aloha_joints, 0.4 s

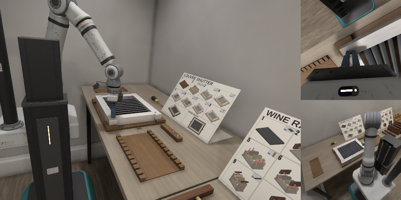R joints 129 12 131 0 37 164, -176 -289 68, 0 0 -100, 92 -39 0, 8. Torso joints 429. Base. Camera -984 -59 445, 83 -45 -32, -45 -89 9
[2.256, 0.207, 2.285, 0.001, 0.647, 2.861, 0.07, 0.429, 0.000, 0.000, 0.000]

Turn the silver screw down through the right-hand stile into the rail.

[2.256, 0.207, 2.286, 0.001, 0.646, 2.861, 0.20, 0.429, 0.000, 0.000, 0.000]
